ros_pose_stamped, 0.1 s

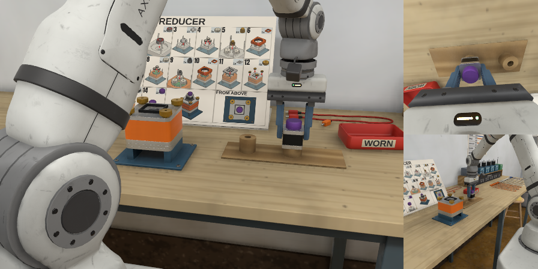R 555 -235 52, 0 -1 -100, 0 100 -1, 43. Base. Camera -222 -220 334, 91 21 -35, 22 -97 -1
pose: {position: {x: 0.5553, y: -0.2353, z: 0.0523}, orientation: {x: 0.000, y: 1.000, z: -0.003, w: 0.000}}
gripper: {position: 0.0425}
base: {forward: 0.0000, left: 0.0000, turn_left: 0.000}

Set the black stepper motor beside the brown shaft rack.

pose: {position: {x: 0.5552, y: -0.2345, z: 0.0529}, orientation: {x: 0.000, y: 1.000, z: -0.002, w: 0.000}}
gripper: {position: 0.0539}
